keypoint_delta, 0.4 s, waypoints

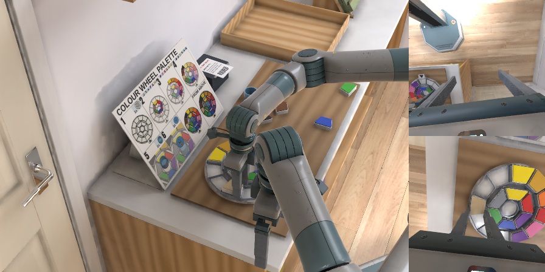R 73 1247 1113, 0 100 0, 45 0 90, 40. L 114 968 724, 0 100 0, -38 0 -93, 128. Base. Camera 1302, -2 68 73, 100 3 0

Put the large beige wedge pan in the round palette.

R500510500503500508495500492 L500500500
